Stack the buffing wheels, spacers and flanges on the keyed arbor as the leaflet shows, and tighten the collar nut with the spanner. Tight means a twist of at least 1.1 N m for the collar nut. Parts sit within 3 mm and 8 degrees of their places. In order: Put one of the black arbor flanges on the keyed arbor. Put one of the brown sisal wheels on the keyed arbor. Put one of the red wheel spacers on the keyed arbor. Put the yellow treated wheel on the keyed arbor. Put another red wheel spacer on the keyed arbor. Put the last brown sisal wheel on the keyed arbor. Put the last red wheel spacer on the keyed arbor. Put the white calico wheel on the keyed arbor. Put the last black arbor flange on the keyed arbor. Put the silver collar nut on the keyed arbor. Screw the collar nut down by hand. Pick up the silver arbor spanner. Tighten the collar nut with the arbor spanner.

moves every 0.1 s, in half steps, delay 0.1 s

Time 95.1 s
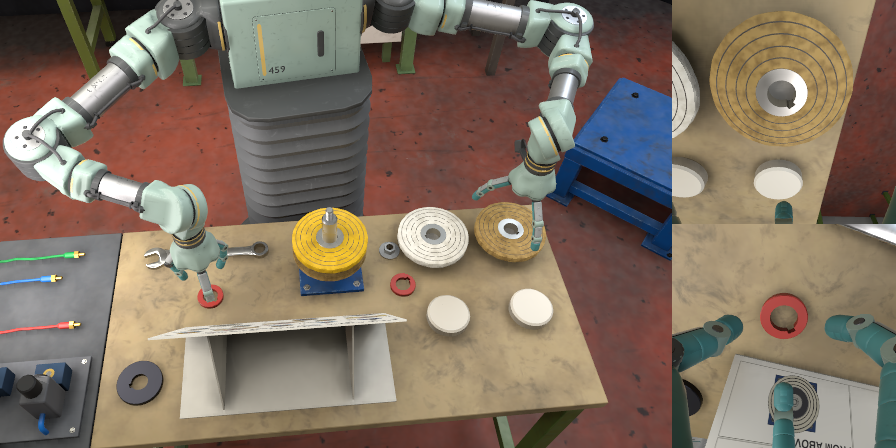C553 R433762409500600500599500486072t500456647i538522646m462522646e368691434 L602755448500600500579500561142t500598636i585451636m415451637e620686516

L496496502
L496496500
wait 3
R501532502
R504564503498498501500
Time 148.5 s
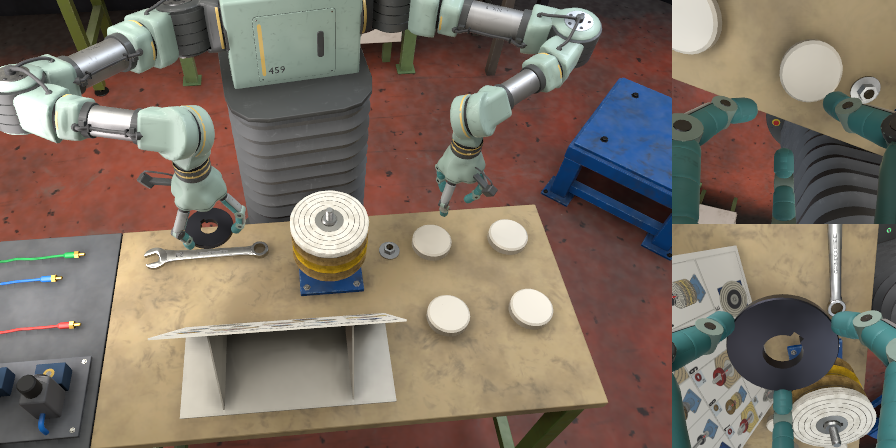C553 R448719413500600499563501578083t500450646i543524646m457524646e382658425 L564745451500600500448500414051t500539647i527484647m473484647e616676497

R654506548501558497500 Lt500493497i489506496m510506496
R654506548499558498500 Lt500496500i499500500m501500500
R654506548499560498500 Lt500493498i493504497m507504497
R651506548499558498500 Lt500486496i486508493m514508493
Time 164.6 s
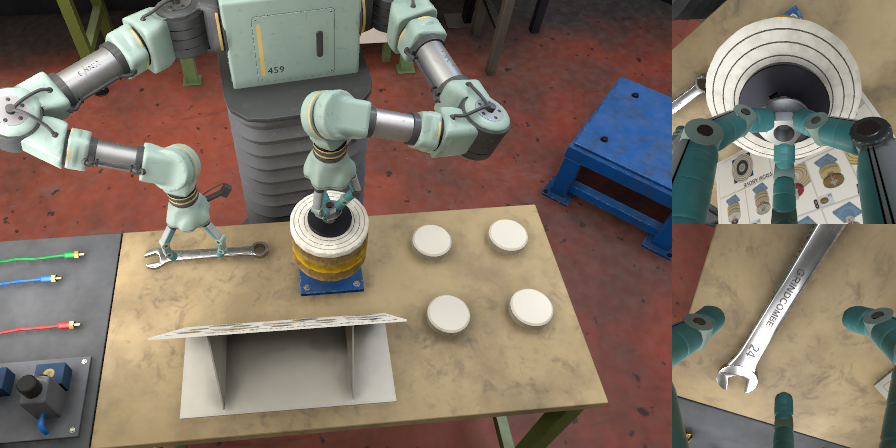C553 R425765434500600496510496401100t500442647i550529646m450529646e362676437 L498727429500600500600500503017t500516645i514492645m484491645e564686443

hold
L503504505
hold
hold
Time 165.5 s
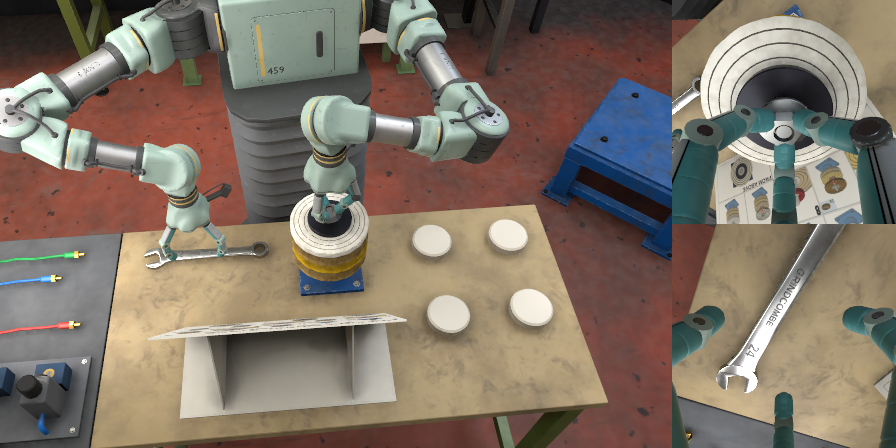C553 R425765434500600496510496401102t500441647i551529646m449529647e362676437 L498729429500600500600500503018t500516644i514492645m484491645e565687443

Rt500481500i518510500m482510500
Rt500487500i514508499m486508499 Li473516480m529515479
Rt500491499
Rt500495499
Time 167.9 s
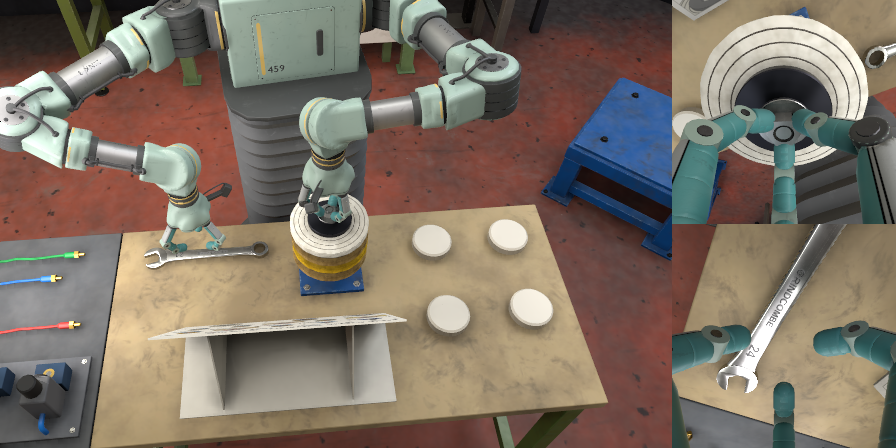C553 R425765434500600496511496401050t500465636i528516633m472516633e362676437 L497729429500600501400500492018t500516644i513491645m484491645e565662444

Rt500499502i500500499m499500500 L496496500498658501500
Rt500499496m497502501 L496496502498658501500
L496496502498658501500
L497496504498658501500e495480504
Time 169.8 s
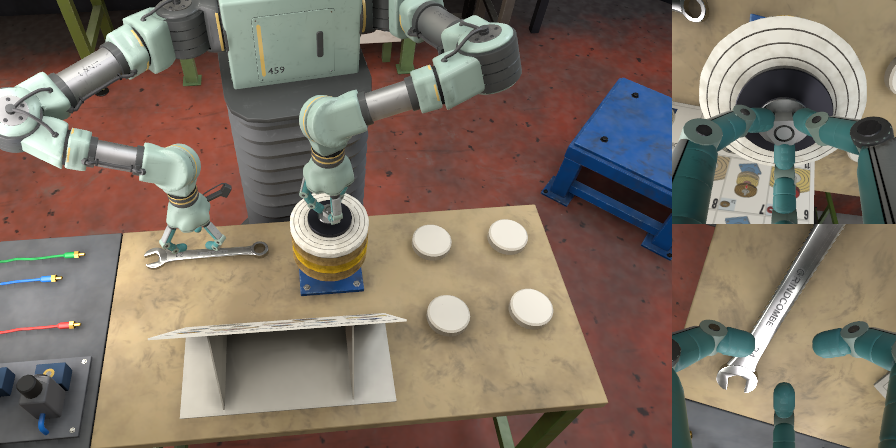C553 R425765434500600496510496401048t500468633i527516632m472516633e362676437 L497729429501600500567500574021t500518645i515491646m482491646e562649446

Lt500503500i503498500m498498500
Lt500503500
Lt500501500
Lm500499499
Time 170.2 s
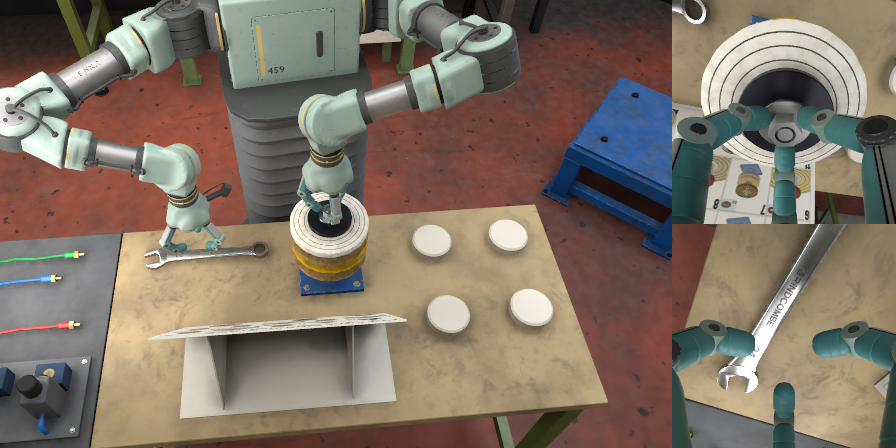C553 R425765434500600496510496401048t500468633i527516632m472516633e362676437 L497729430501600500567500574027t500521645i518489645m479489646e562649446

hold
L501496502499492503500
L500494500499454503500t500501500i502499500m500500501
L500494500498408501500t500503501i503499501m499499501
L499494498500370500500t500504501i504499501
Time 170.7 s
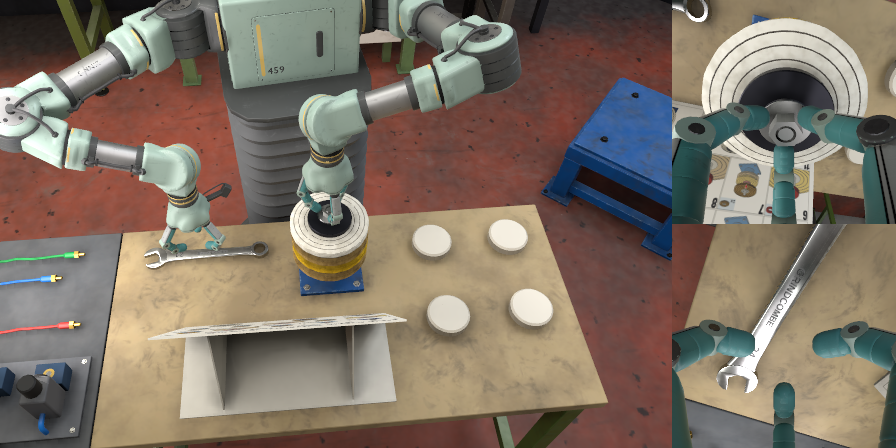C553 R425765434500600496510496401048t500468633i527516632m472516633e362676437 L497729430500600500563500578028t500521645i518489646m479488645e563649446

L499496498500352500500i503499501m499499501
L499496498500348500500t500502501
L502498499500346500500
L502498499500344500500m499500500
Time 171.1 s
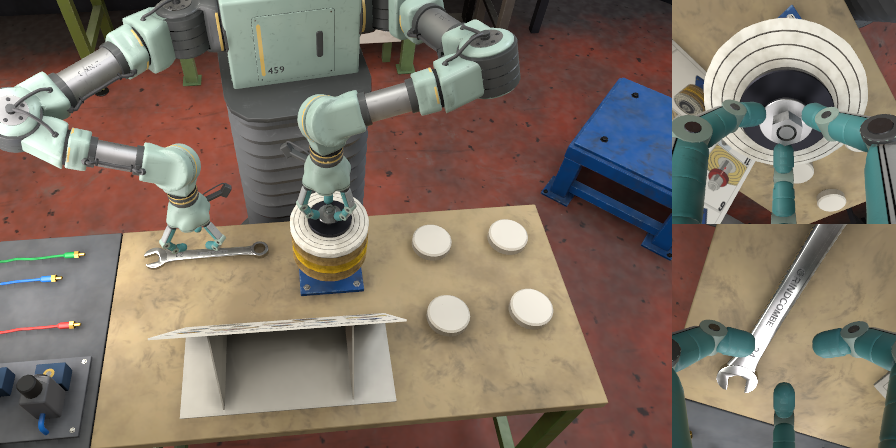C553 R425765434500600496511496401048t500468633i527516632m472516633e362676437 L497728429500600500486500599035t500525646i522487647m478487647e563653445

L504498498498344501500t500501500
L504498498498344501500e508536494
L504498498498344501500
L504498500500344500500
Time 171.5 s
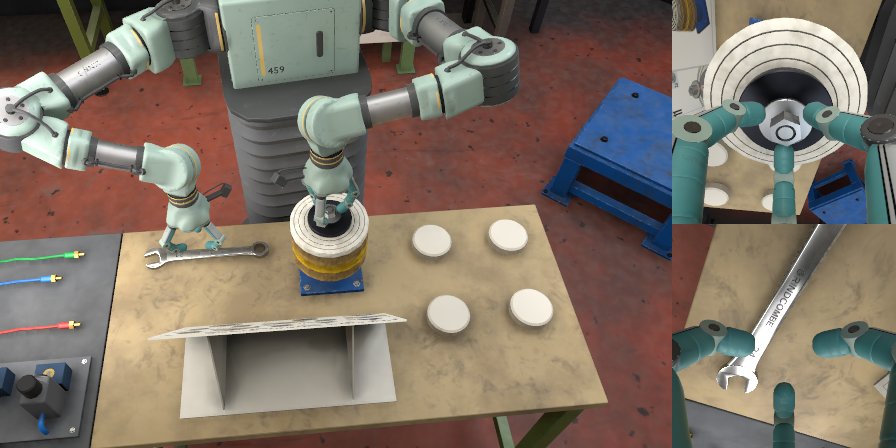C553 R425765434500600496510496401048t500468633i527516632m472516633e362676437 L497728428500600500423500564036t500526646i522487647m477487647e564656445

L505498502500344500500
L505498502500346500500
L504498505498346501500
L504498505498346501500
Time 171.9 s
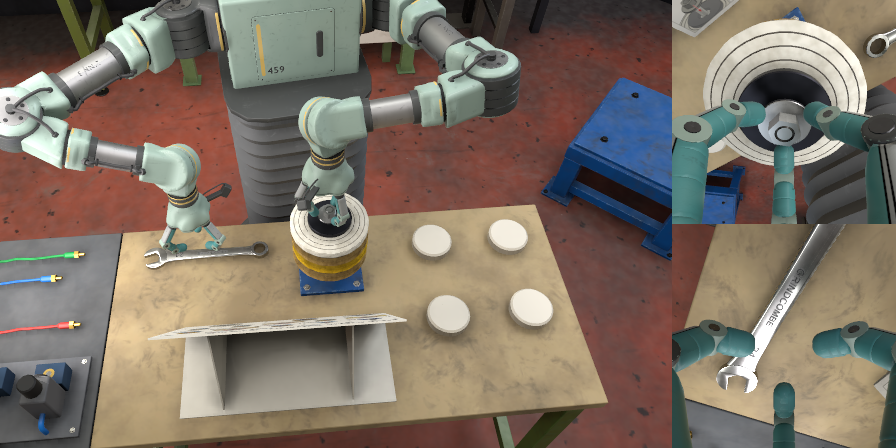C553 R425765434500600496510496401048t500468633i527516632m472516633e362676437 L497728428500600500401500485036t500526646i522487647m477487647e565661444

L504498505498344501500
L504498505500344500500
L503498505500344500500e500546496
L503498505500344500500
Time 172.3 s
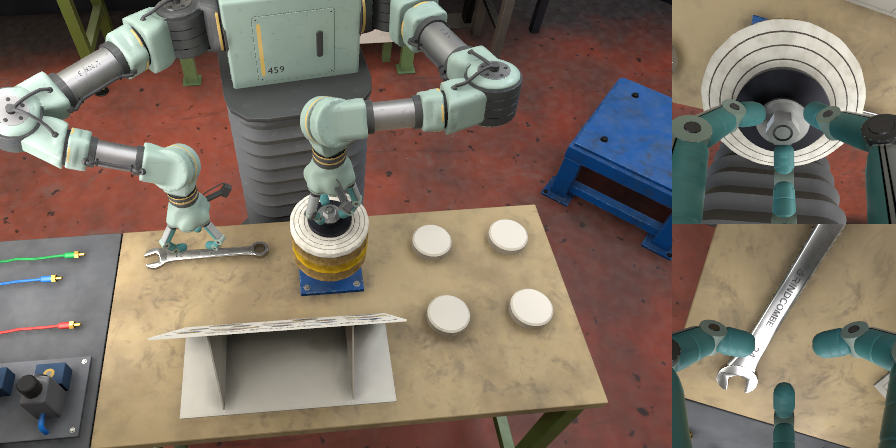C553 R425765434500600496510496401048t500468633i527516632m472516633e362676437 L498728428500600500445500417036t500526646i522487647m477487647e566666444

L501498506500344500500
L503496505500344500500
L500498504500346500500
L500498504500346500500
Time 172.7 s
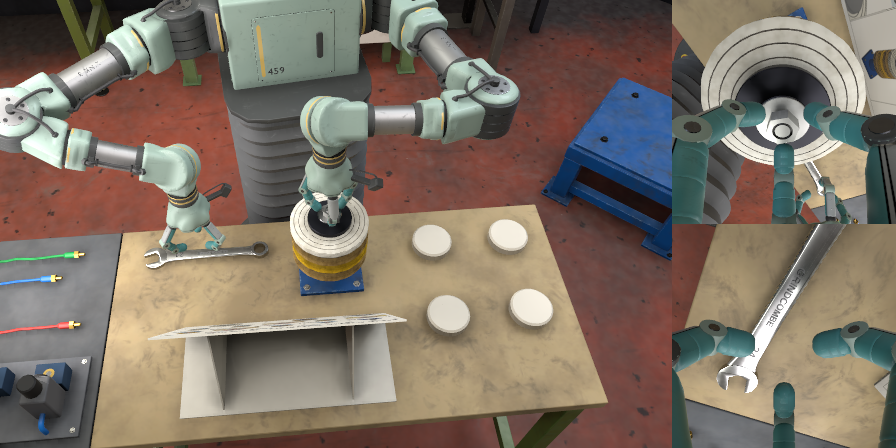C553 R425765434500600496510496401048t500468633i527516632m472516633e362676437 L498728429500600500525500403036t500526646i522487647m477487647e566673443

L500498504500346500500
L499498503498344501500e488552497
L501498502498344501500
L501498502500344500500
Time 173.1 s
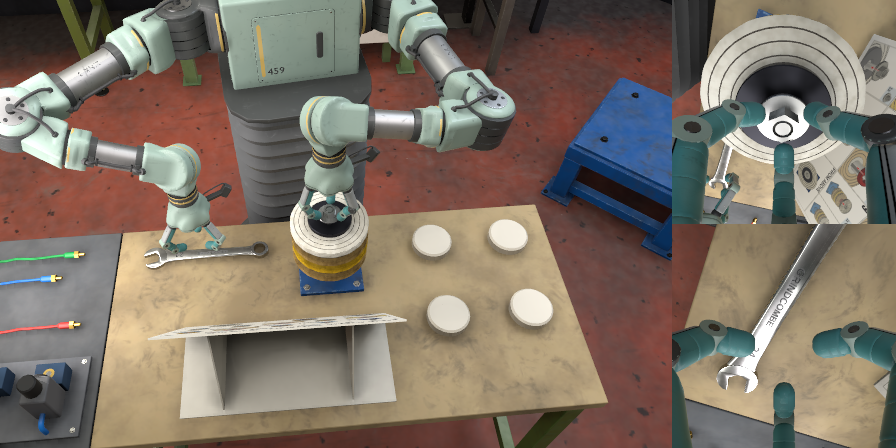C553 R425765434500600496510496401048t500468633i527516632m472516633e362676437 L498728429500600500593500463036t500526646i522487647m477487647e565682443

L502498504500344500500
L502498504500344500500
L501498502500352500500
L501498502500392500500
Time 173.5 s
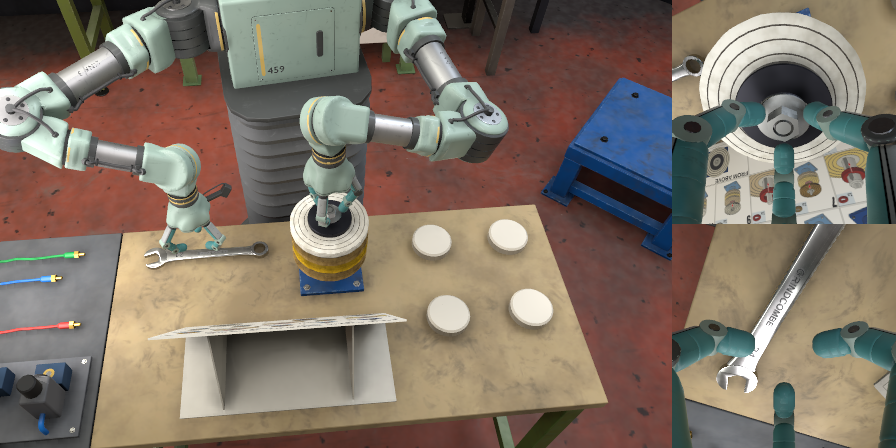C553 R425765434500600496511496401048t500468633i527516632m472516633e362676437 L498728429500600500594500535036t500526646i522487647m477487647e564688443

L501498502500438500500
hold
L502498504498492501500
hold
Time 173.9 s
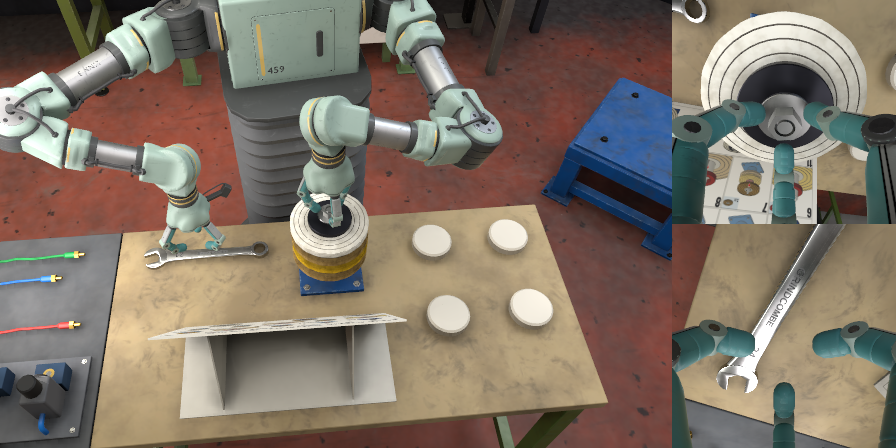C553 R425765434500600496510496401048t500468633i527516632m472516633e362676437 L498728429500600500568500574036t500526646i522487647m477487647e562691443

hold
hold
Lt500492500i493504500m507504500
Lt500498500i497502499m504502499
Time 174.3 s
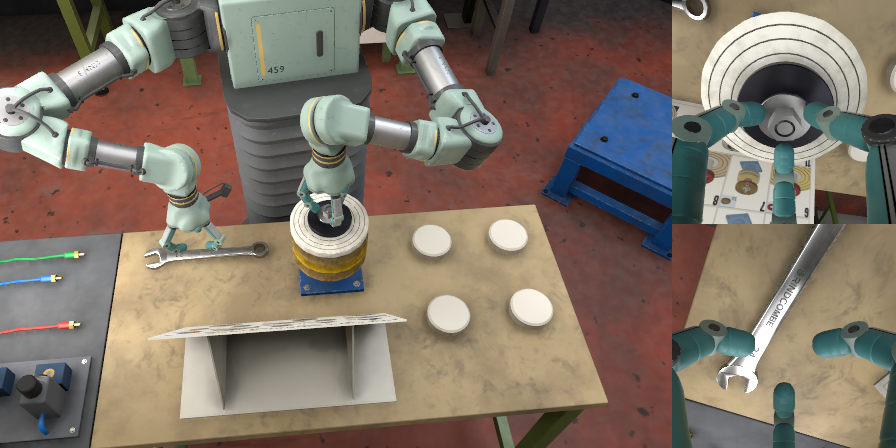C553 R425765434500600496510496401048t500468633i527516632m472516633e362676437 L498728429500600500567500575036t500526646i522487647m477487647e562692443

Lt500489496i486508494m514508494
Lt500495500i496502500m505503500
Lt500497501i501499501m502501501
Lt500495498i492505496m507504497
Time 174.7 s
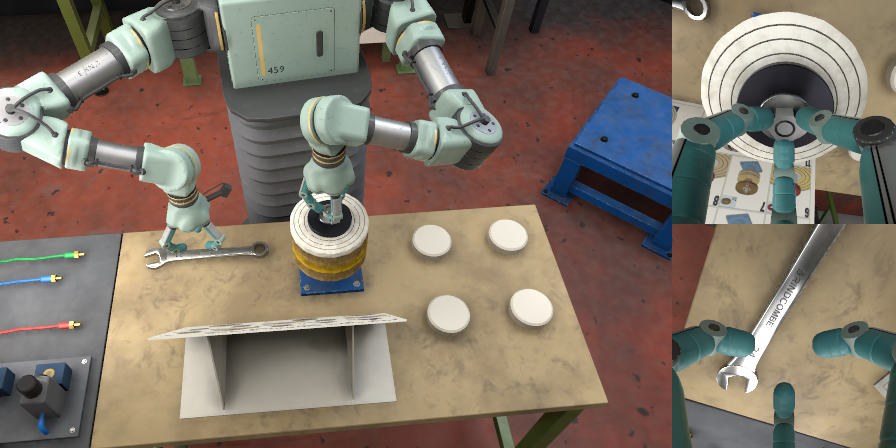C553 R425765434500600496510496401048t500468633i527516632m472516633e362676437 L498728429500600500567500574021t500519646i516491646m485491646e562692443

Lt500485491i479512486m520512486
Lt500483490i477513485m522513485
L501496502500526500500t500486492i480512487m519511487
L501496502500570500500i481511488m518510488
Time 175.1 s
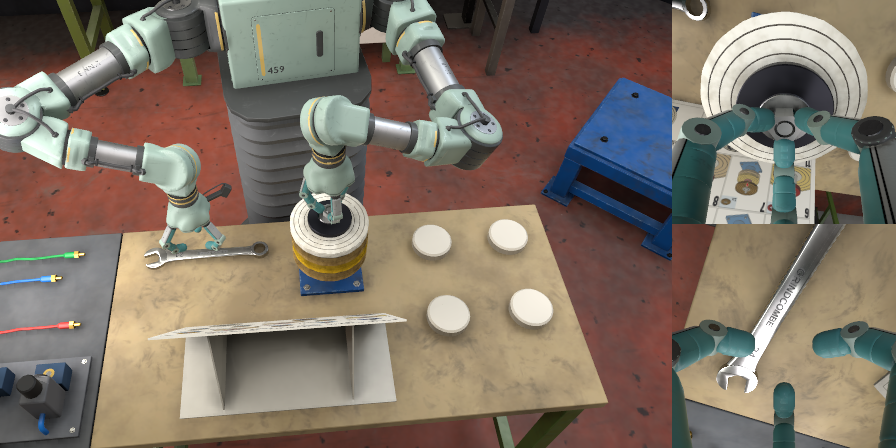C553 R425765434500600496510496401048t500468633i527516632m472516633e362676437 L498728429500600500567500574018t500518645i515492645m486492645e562692443

L501496502500614500500m519510488
L501496502500640500500m519509488e508462498
L503496501500650500500t500484492i480512487m520510487
L503496501500654500500
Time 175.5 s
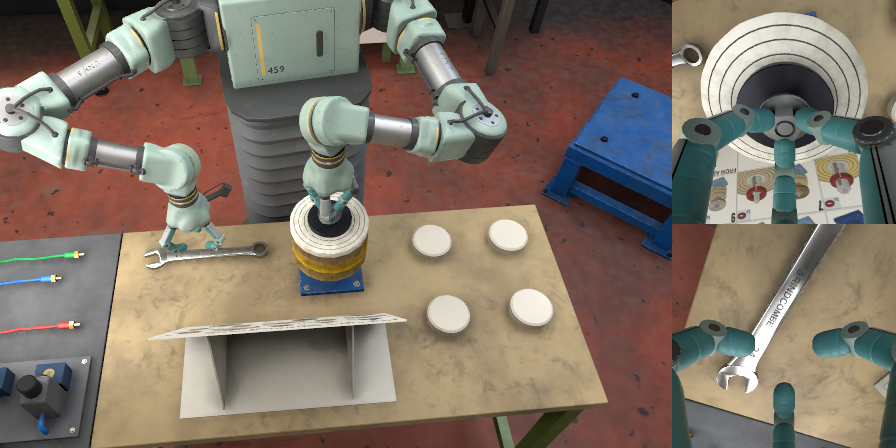C553 R425765434500600496510496401048t500468633i527516632m472516633e362676437 L497728429500600500596500527018t500518645i514491645m486492645e564688443

L503496501500654500500t500486493i481512488m519509488
L503496501500656500500t500484491i478513485m522511485
L503496501500656500500t500481490i476515483m524513483
L503496501500656500500t500479488i473517480m527514480
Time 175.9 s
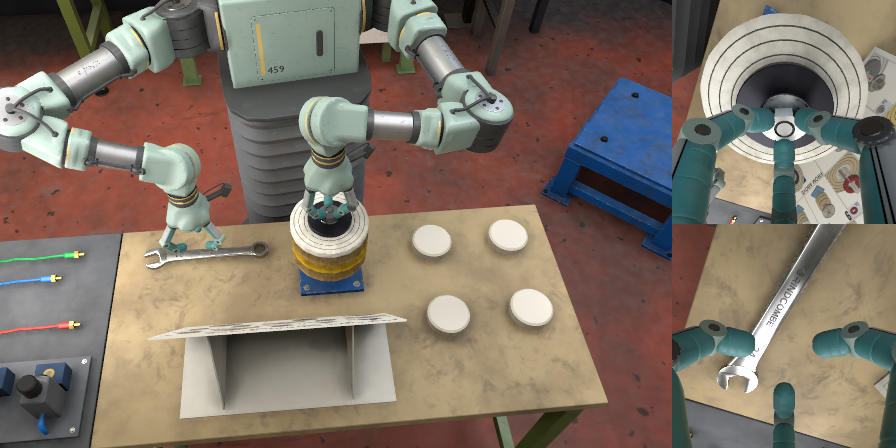C553 R425765434500600496510496401048t500468633i527516632m472516633e362676437 L497729429500600500578500438018t500518645i514491645m486492645e565678443

L503496501498654501500
L502496499498654501500e504462503
L502496499498656501500
L502496499500656500500
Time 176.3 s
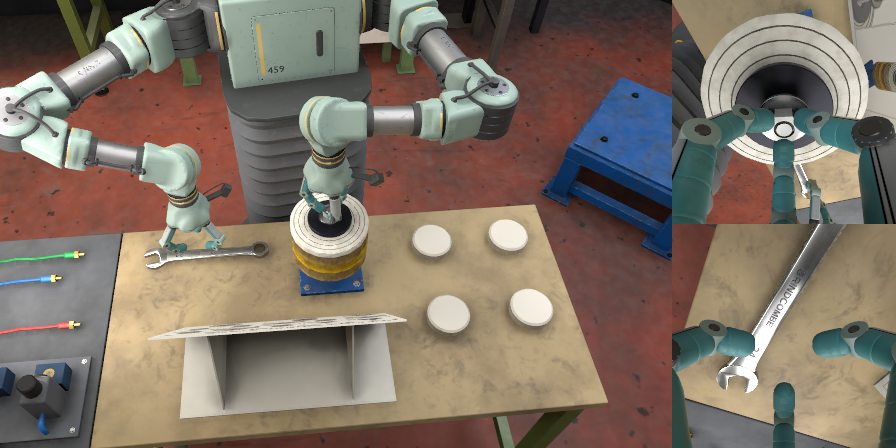C553 R425765434500600496511496401048t500468633i527516632m472516633e362676437 L498729429500600500517500401018t500517644i514491645m486492645e566673443

L502496499500656500500
L502496499500656500500
L502496499498656501500
L502496499498656501500
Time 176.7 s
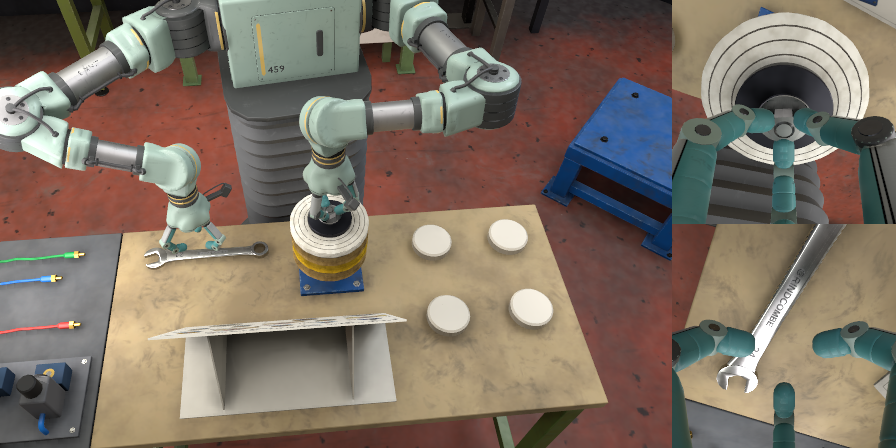C553 R425765434500600496511496401048t500468633i527516632m472516633e362676437 L498729429500600501438501422018t500517644i514491645m486492645e566667444

L500496500498656501500
L500494500500656500500
L500496500500656500500
L500496500500656500500
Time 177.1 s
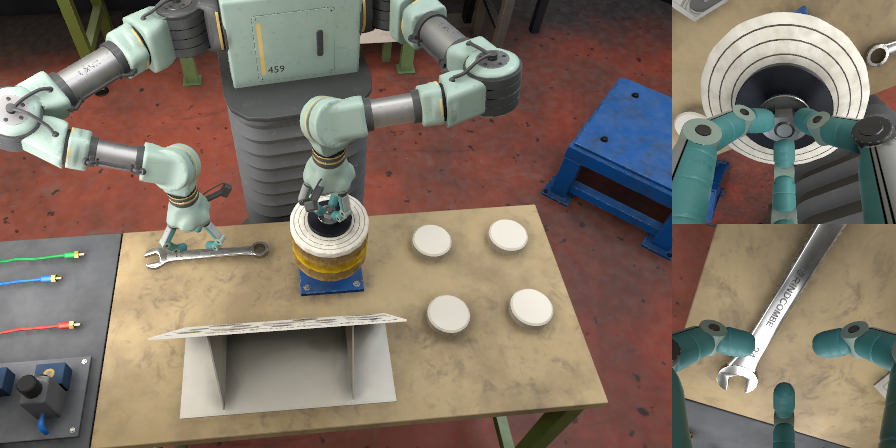C553 R425765434500600496510496401048t500468633i527516632m472516633e362676437 L498729429500600500400501494018t500517645i514491645m486492645e565661445

L500494500498656501500e495478504
L500494500498656501500
L500496500500656500500m528513480
L500494500500656500500
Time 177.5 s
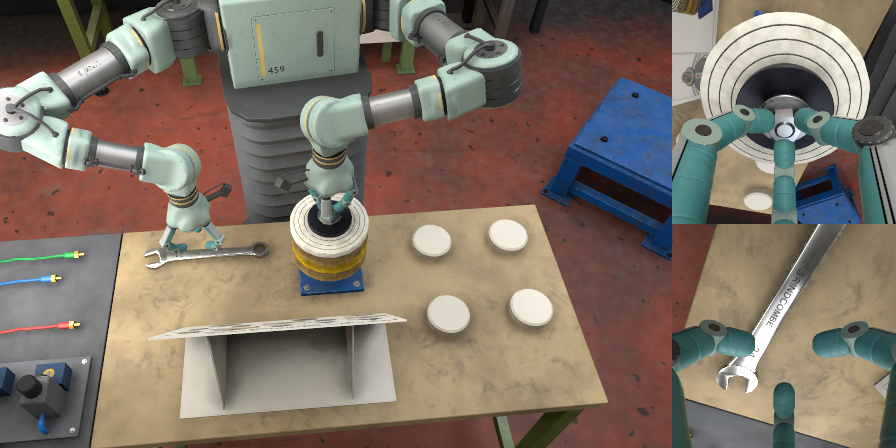C553 R425765434500600496510496401048t500468633i527516632m472516633e362676437 L498729429500600500436500577018t500518645i514491644m486492645e564655445

L498496501500656500500
L501494502500656500500
L501494502500656500500
L501496502500656500500
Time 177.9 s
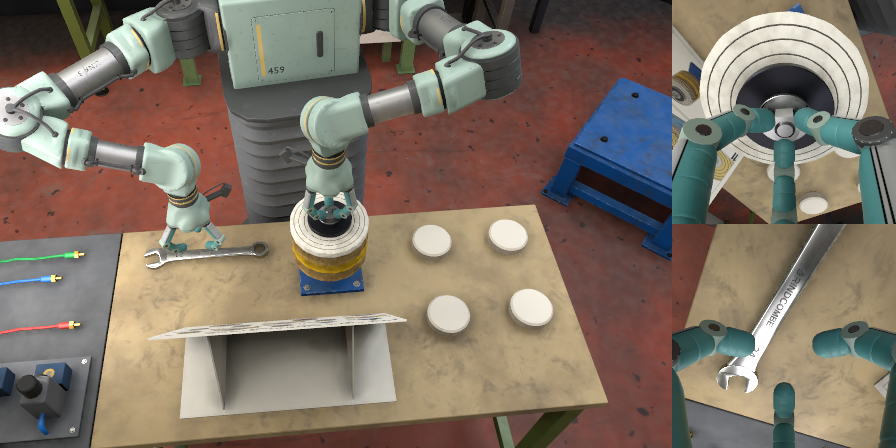C553 R425765434500600496510496401048t500468633i527516632m472516633e362676437 L498729429500600500504500600018t500518645i514492644m486492645e564652446

L501496502500630500500
L501494502500586500500t500485493i480514486m523510486
Lt500484492i479514485m523510485
L501494502500516500500t500487494i482512488m520508488
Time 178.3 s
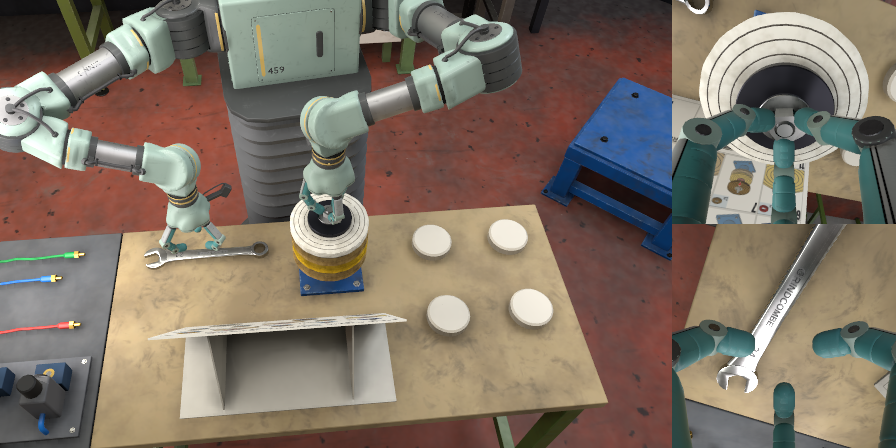C553 R425765434500600496510496401048t500468633i527516632m472516633e362676437 L498729429500600500564500577018t500518645i514492645m486492645e563649446

Lt500486493
Lt500484491i479513485m523510485
Lt500481490i476515483m525511483
Lt500479488i473516480m528513480
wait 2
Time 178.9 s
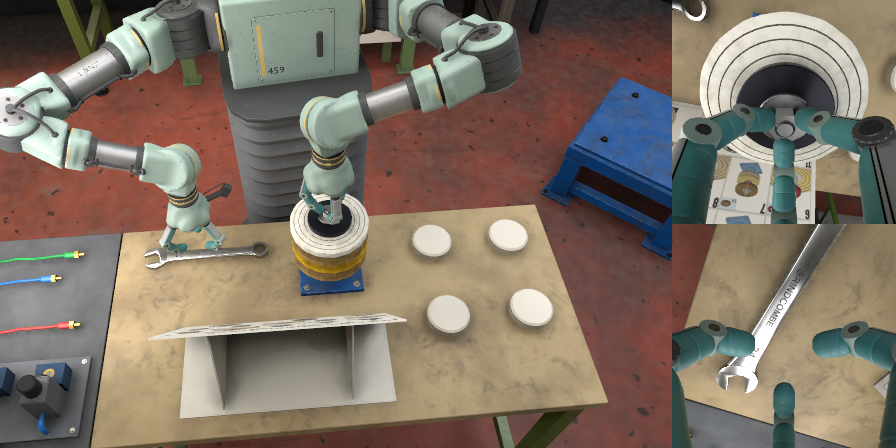C553 R425765434500600496511496401048t500468633i527516632m472516633e362676437 L498729429500600500567500574018t500518645i515492645m486492645e562649447

L502492504
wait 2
Lt500489495i485509491m515507491
Lt500501500i499500500m501500500
Lt500502500i501499500m499499500
Lt500502500i502499500m498499500
Lt500503499i502499499m498499499
Lt500502500
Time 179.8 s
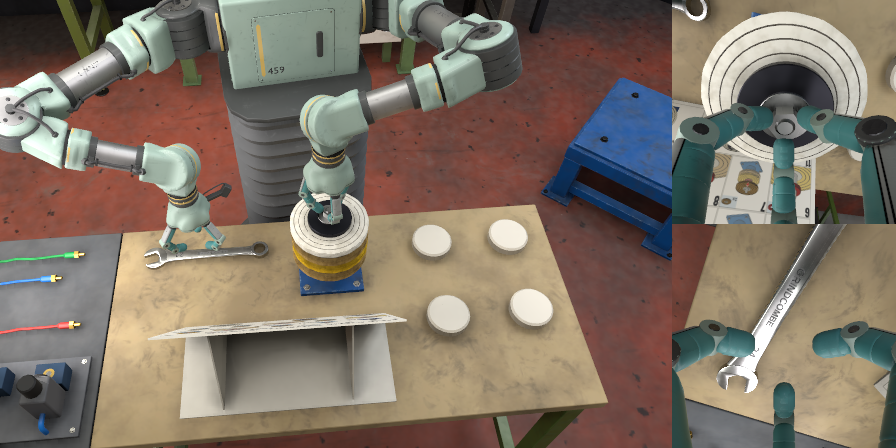C553 R425765434500600496510496401048t500468633i527516632m472516633e362676437 L498728429500600500567500574023t500521645i516491645m484491645e562648447

Lt500501500i502499500
Lt500501501i503498501m496498501
L502498504500474500500t500502501i504498502m496497502
L502498504500430500500t500503501m496497501
L502498504500386500500i502498501m497498501
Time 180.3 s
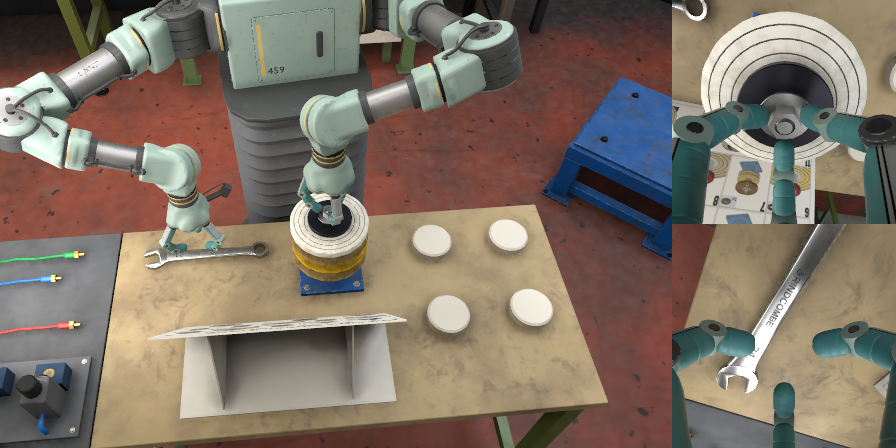C553 R425765434500600496510496401048t500468633i527516632m472516633e362676437 L498728429500600500566500575030t500523646i520489646m481489645e562648447

L501498502500360500500
L503498501500350500500i501499500
L501498502498346501500
L502498504498346501500e508532494
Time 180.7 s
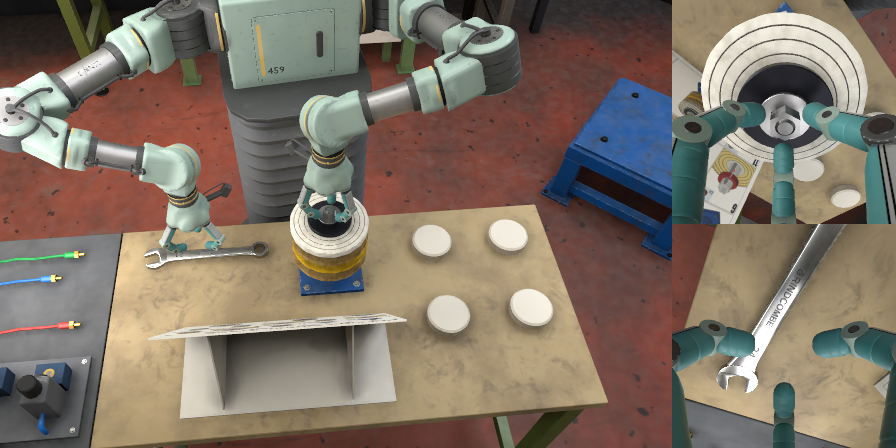C553 R425765434500600496510496401048t500468633i527516632m472516633e362676437 L498728429500600500506500600035t500525646i522487647m478487646e563651446

L502498504498344501500
L502498504500344500500
L502498504500344500500
L502498504500344500500
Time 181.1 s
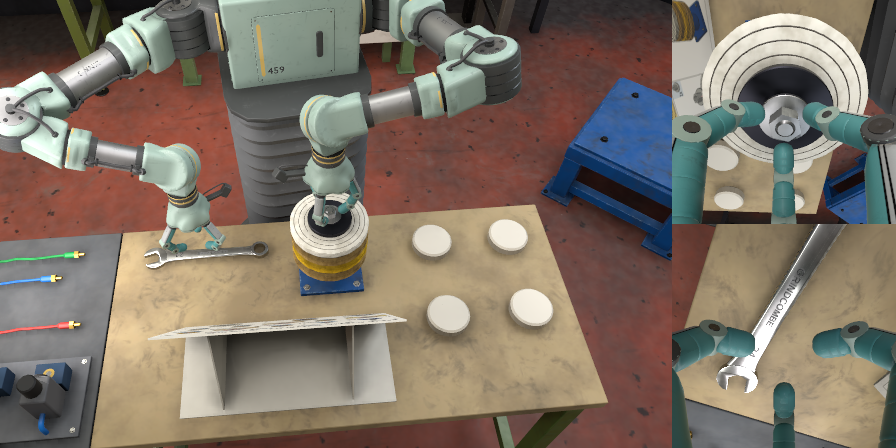C553 R425765434500600496510496401048t500468633i527516632m472516633e362676437 L498728429500600500430500571035t500525646i522487646m478487646e564655445

L502498504498344501500
L502498504498344501500
L502498504498346501500
L501498502500346500500
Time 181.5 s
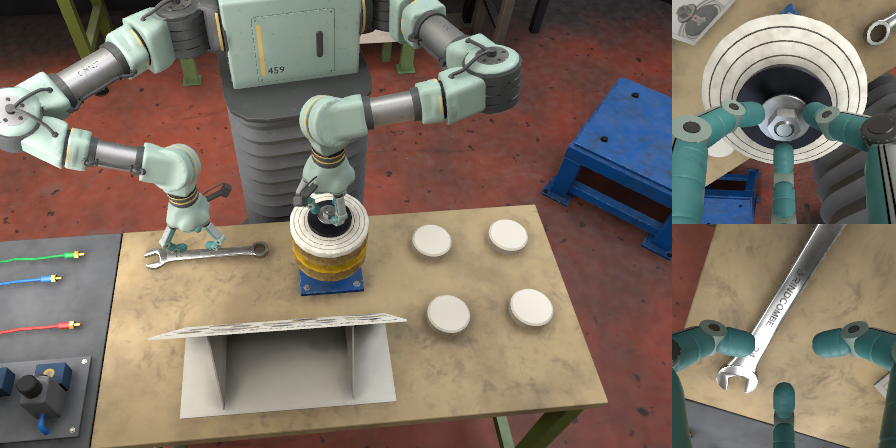C553 R425765434500600496511496401048t500468633i527516632m472516633e362676437 L498728429500600500400500496035t500525646i522487646m478487646e565659445

L501498502500344500500
L501498502500344500500e506544495
L502498504500344500500
L504498503500344500500
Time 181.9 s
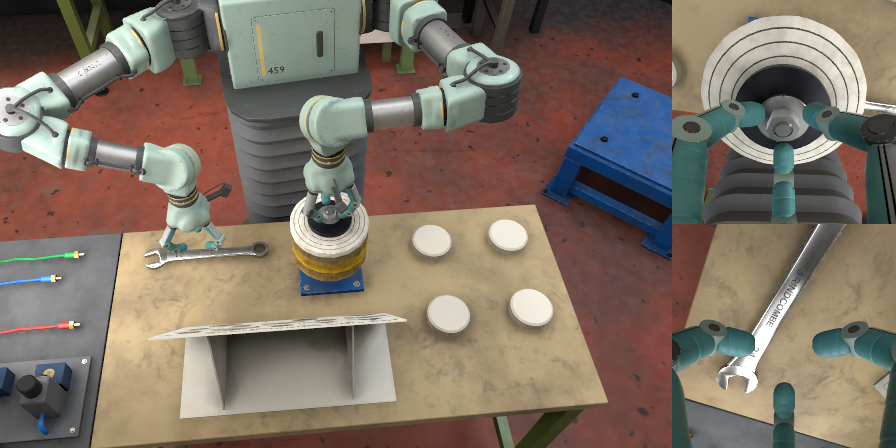C553 R425765434500600496511496401048t500468633i527516632m472516633e362676437 L498728429500600500436500423035t500525646i522487646m478487646e566665444

L502498504500344500500
L501498502498344501500
L501498502498346501500
L502498504500346500500
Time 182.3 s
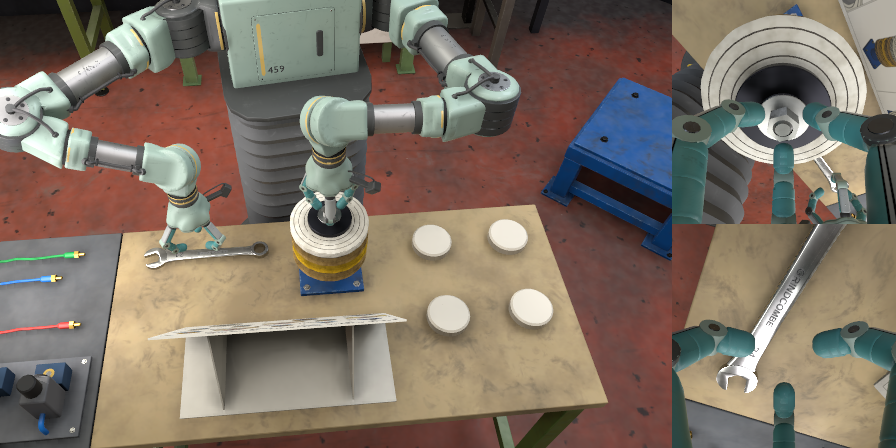C553 R425765434500600496511496401048t500468633i527516632m472516633e362676437 L498728429500600500515500401035t500525646i522487646m478487646e566671443

L502498504500346500500
L502498504500344500500
L501498502500344500500e488552497
L502498504500344500500
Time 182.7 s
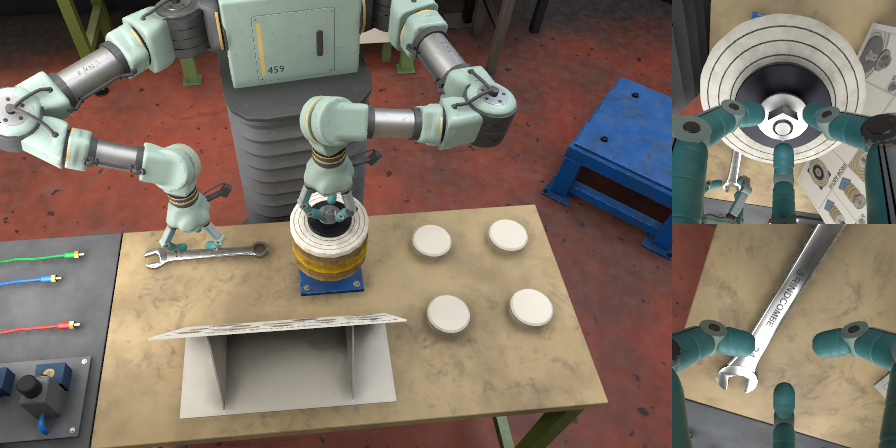C553 R425765434500600496511496401048t500468633i527516632m472516633e362676437 L498728429500600500583500444035t500525646i522487646m478487646e566678443

L502498504500344500500
L502498504500344500500
L501498502500346500500
L501498502500370500500
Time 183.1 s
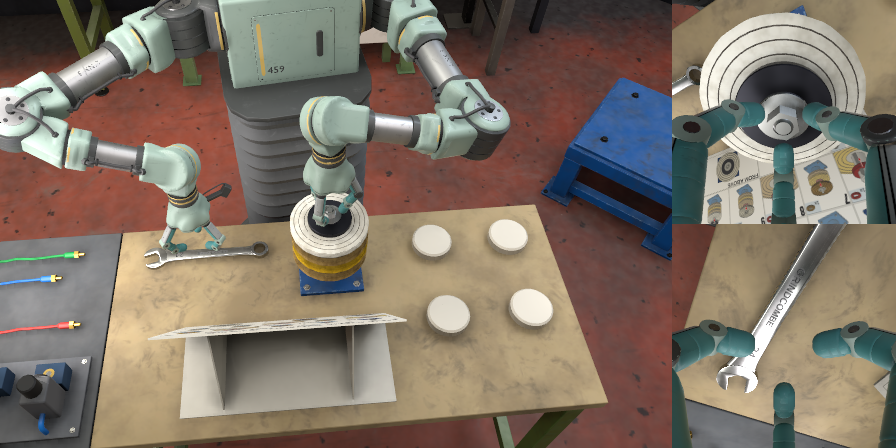C553 R425765434500600496510496401048t500468633i527516632m472516633e362676437 L498728429500600500597500525035t500525646i522487646m478487646e564686443

L501498502500414500500
hold
L502498504
hold
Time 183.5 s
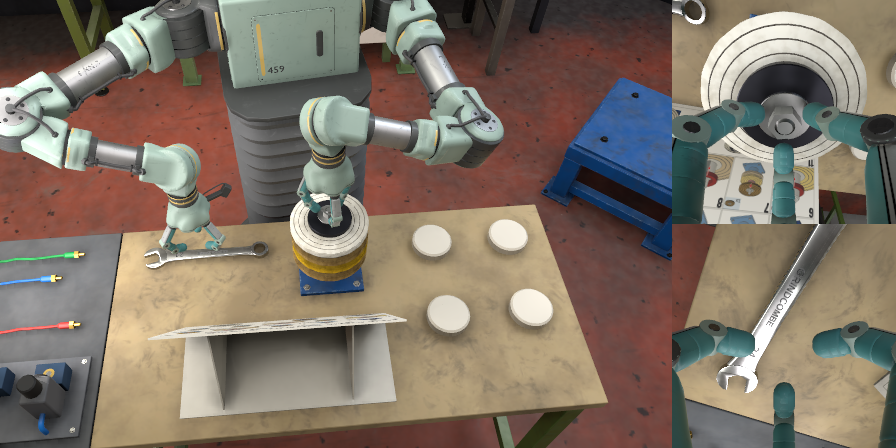C553 R425765434500600496510496401048t500468633i527516632m472516633e362676437 L498728429500600500567500574035t500525646i522487646m478487646e563691443

hold
Lt500497500i497502500m503502500
Lt500490500i491506500m509506500
Lt500494498i492505497m508505497
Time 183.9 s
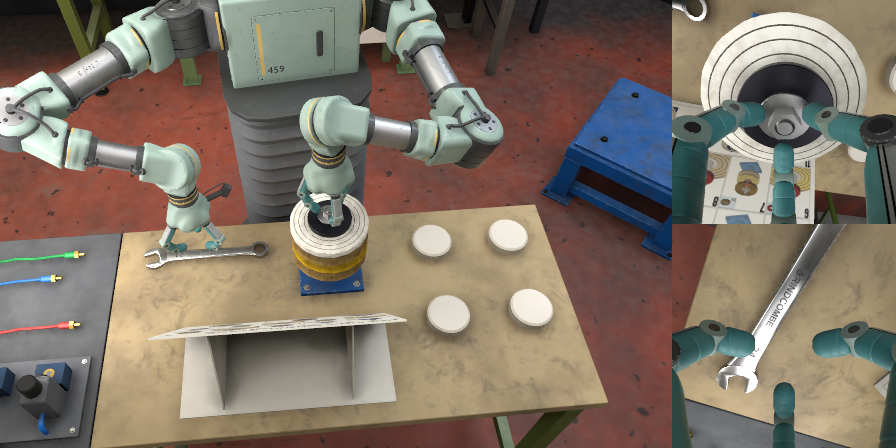C553 R425765434500600496510496401048t500468633i527516632m472516633e362676437 L498728429500600500567500574032t500524646i521488647m479488646e563691443

Lt500499500i498501500m501501500
Lt500498499i498501499m501501499
Lt500488495i486508493m514508493
Lt500480491i476514486m523513486
Lt500484493i481511489m519511490
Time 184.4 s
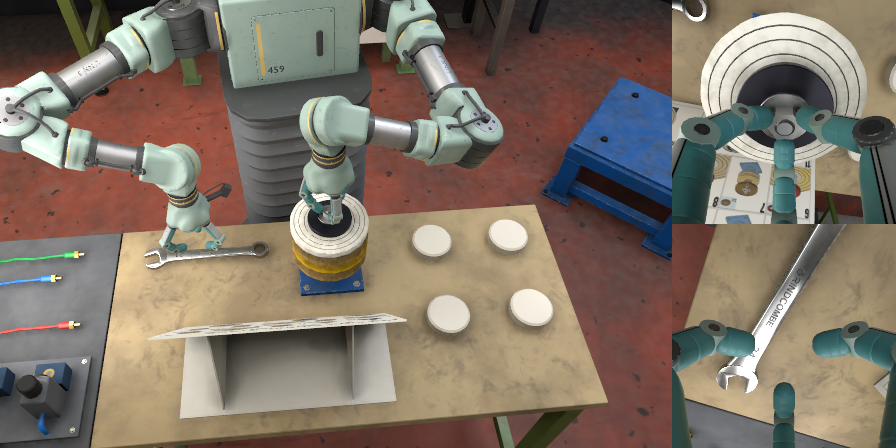C553 R425765434500600496510496401048t500468633i527516632m472516633e362676437 L498728429500600500567500574020t500519646i516491646m485491645e563691443

L501496502498508501500t500483491i479512486m521512487
L501496502498546501500t500482491i478513486
L501498502498592501500m522512486
L503498501500630500500t500481490i478514485
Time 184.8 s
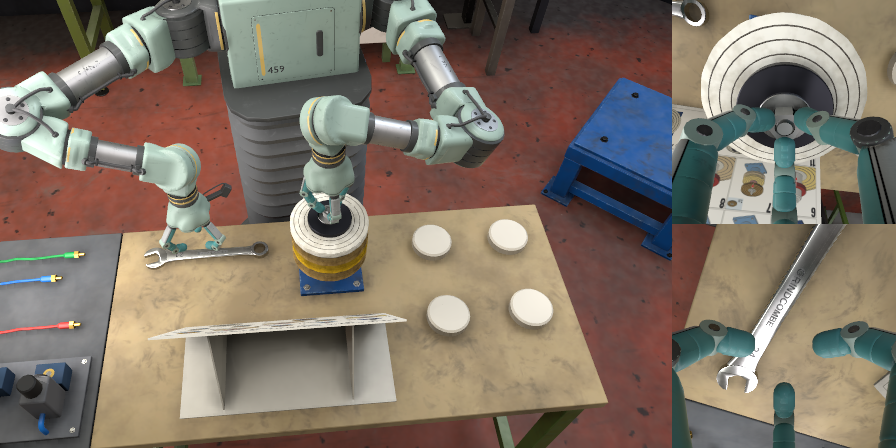C553 R425765434500600496511496401048t500468633i527516632m472516633e362676437 L498728429500600500574500567018t500518646i514492645m486492645e563690443

L503498501500648500500t500480489i476515483m524513484e511456499
R501498502 L503498501500654500500t500478487i473516480m527515481
L503498501500654500500t500476486i471517478m529516479
L503496501500656500500
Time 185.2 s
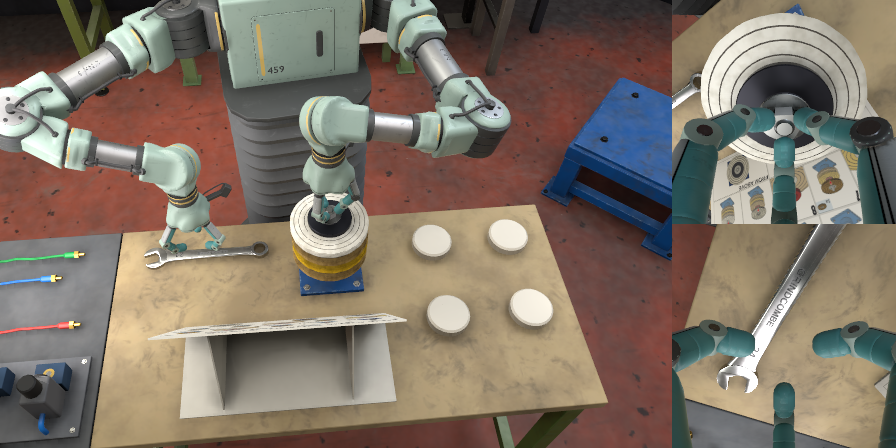C553 R425765434500600496510496401048t500468633i527516632m472516633e362676437 L498728429500600500600500496017t500517645i514491645m486492645e565684443

L503498501500656500500i471518478
L503498501500656500500
L503498501500654500500e501460502
L503498501500654500500
